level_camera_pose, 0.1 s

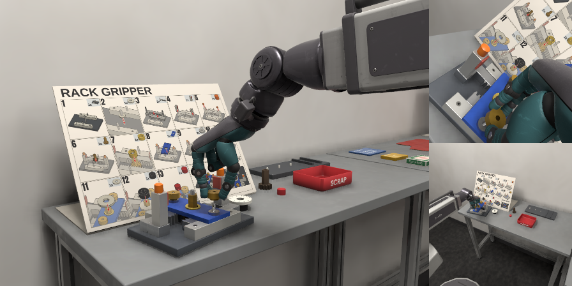R -3 193 668, 1 100 0, -85 1 52, 17, tips 14 30 122, 24 61 122, 6 62 122, -8 28 65, -17 31 56. Camera 280, 0 16 99, 100 1 0
R499548417501600500415501552017t500500500i500500500m500500500r500500500l500500500

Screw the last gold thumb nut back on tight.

R499549417502600498415503552002t502518494i499492498m500491496r500500498l501500501
